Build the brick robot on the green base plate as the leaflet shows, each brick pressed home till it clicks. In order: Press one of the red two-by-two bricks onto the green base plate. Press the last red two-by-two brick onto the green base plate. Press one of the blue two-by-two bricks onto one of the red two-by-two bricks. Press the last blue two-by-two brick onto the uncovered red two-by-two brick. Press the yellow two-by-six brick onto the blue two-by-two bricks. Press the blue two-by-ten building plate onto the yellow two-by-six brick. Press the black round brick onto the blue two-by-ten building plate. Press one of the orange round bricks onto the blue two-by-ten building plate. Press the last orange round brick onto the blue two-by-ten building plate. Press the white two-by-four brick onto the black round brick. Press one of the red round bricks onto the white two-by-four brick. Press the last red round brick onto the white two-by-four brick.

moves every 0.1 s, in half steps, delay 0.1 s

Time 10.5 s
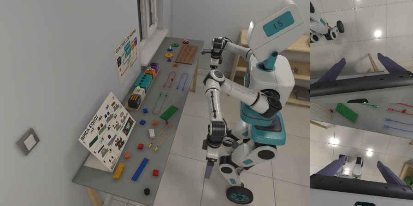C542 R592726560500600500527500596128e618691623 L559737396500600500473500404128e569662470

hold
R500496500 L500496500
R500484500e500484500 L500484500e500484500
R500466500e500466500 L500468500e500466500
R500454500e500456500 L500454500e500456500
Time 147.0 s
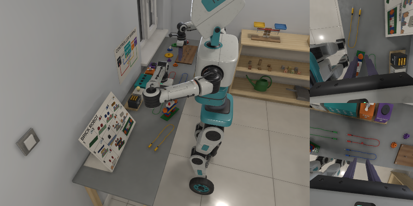C542 R543740644501600500527500596036e615666661 L502738517500600501404500527029e492668442

R463604508 L447450433
R463602508 L447450433e532474440
R463602508 L447450433e534472442
R465596508 L445448433
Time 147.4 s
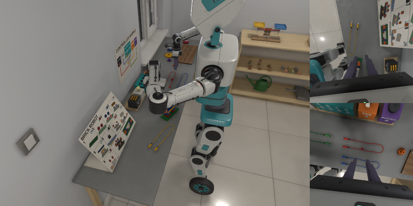C542 R535762645501600500527500596036e604672662 L490726502500600501404500527029e500662427

R469586507 L445450433
R481562506e464518498 L449452437
R492538503 L456458444
R496516502 L468470461
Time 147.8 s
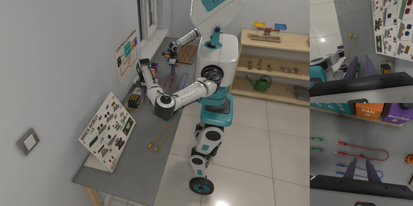C542 R531776646500600500527500596036e596676662 L479716489500600501404500527029e506659419

R498508500 L481482476
L491492489
hold
hold
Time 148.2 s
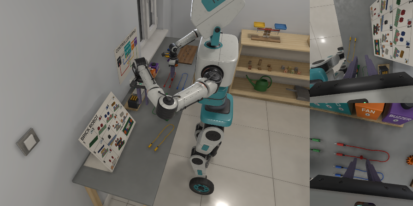C542 R530777646500600500527500596036e596677662 L477714485500600500404500527029e507659418

L500500502
R500502500
R498514500
R496530498
R496542500 L500500500
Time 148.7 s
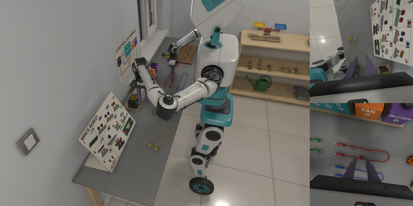C542 R530779646500600500527500596036e595678662 L477714486500600500404500527029e507659418

R496544500
R498536500
R500522500
R500510500
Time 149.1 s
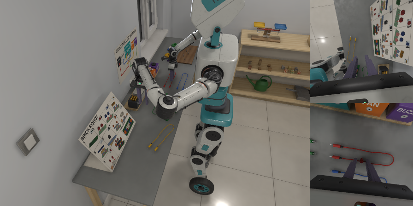C542 R529788646500600500527500596036e592681661 L477714486500600500404500527029e507659418

hold
hold
R500500500500500500464
hold
hold
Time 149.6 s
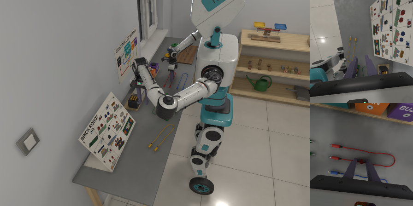C542 R530789646500600500527500596036e592682661 L477714486500600500404500527029e507659418

hold
hold
hold
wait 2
R500476500
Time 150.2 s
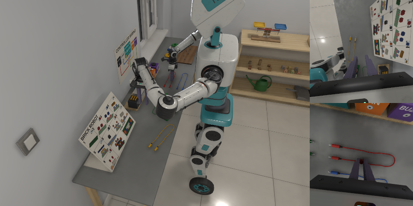C542 R530789646500600500527500596014e592682661 L477714486500600500404500527029e507659418

R499452492500496500500
R500442462500486500500
R499442430500474500500
R496454408500470498500
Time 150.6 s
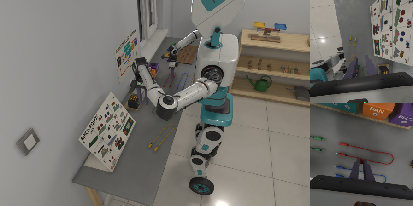C542 R529777638499600500516500599014e594678662 L477714486500600500404500527029e507659418

R495466396500470498500
R495474394500470500500
R495476394498470500500e445510490
R495474392498468498500
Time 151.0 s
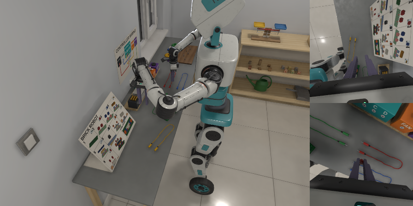C542 R528771616499600500494500600014e584681660 L477714486500600500404500527029e507659418

R497474392500468498500
R497474392500470500500
R495474392500470500500
R495474392498470500500
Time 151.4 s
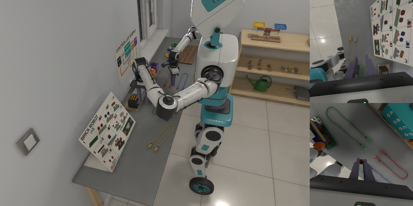C542 R527765592500600501470499595014e567685654 L477714486500600500404500527029e507659418

R495474392498470500500
R495474392500470500500
R495474390500470500500
R497474390498470498500
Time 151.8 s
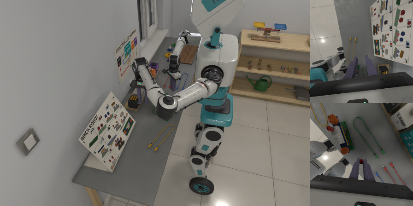C542 R526759568500600501449499586014e547688640 L477714486500600500404500527029e507659418

R495476394498468500500
R496486402498470500500
R497498414498476500500
R499512450498484500500
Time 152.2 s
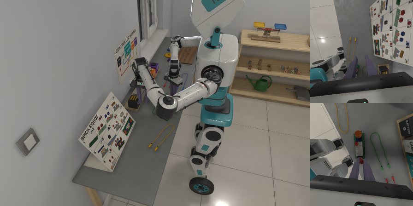C542 R525756547500600500432500573014e533689621 L477714486500600500404500527029e507659418

R500522484
R500520500
hold
hold
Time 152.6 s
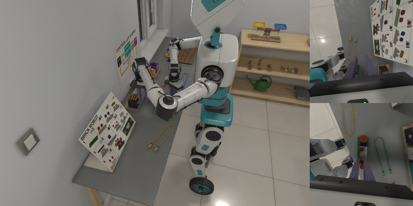C542 R525759545500600499430500571014e533690620 L477714486500600500404500527029e507659418

hold
hold
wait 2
R502506500
R502510500
